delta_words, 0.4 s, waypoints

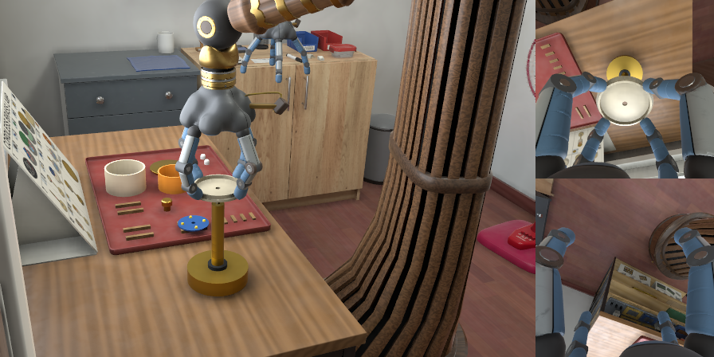R 48 521 2017, 0 100 0, 9 0 -100, 195, tips 0 -110 179, 109 0 179, 0 109 179, -109 0 179. L -72 466 986, 0 100 0, 77 0 -64, 86, tips 0 53 178, 53 0 178, 0 -53 178, -53 0 178. Base. Camera 681, 2 42 91, 100 -4 0

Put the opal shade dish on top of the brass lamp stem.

R right 0 tipaway 0t500500500i500500500m500500500r500500500 L down 7 away 1 close 15t500496499i497501499m499506498r505500499 B500500500
